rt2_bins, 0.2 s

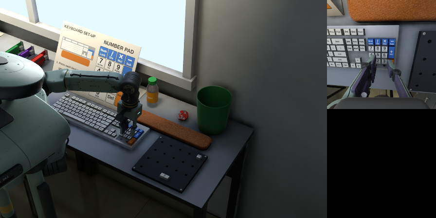R 631 38 859, -2 9 -100, 18 -98 -9, 28. Base. Camera -333 -977 2169, 57 50 -65, 66 -75 1

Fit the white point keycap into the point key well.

0 138 100 129 126 128 128 196 128 128 128
